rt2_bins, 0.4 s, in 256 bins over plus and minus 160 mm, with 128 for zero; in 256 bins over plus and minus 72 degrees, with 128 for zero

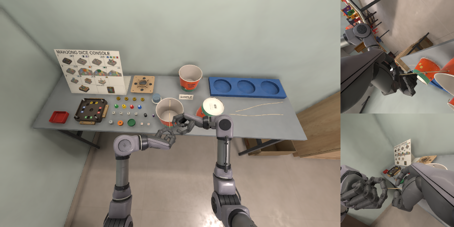R 447 -23 1013, -49 78 -40, 84 54 3, 5, tips 15 32 109, 22 60 110, 5 43 74, -11 40 66, -27 38 60. L 432 -13 1033, 77 -63 -14, 63 68 37, 0, tips 15 -41 108, 21 -49 109, 5 -45 63, -12 -43 56, -28 -40 51. Base. Head 0 62. Camera 224 0 1596, 47 0 -88, 0 -100 0

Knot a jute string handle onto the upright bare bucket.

0 123 144 126 131 121 144 242 128 128 128 128 128 128 128 128 128 128 128 128 128 128 128 128 128 128 128 128 128 255 128 128 128 128 128 128 128 128 128 128 128 128 128 128 128 128 128 128 128 128
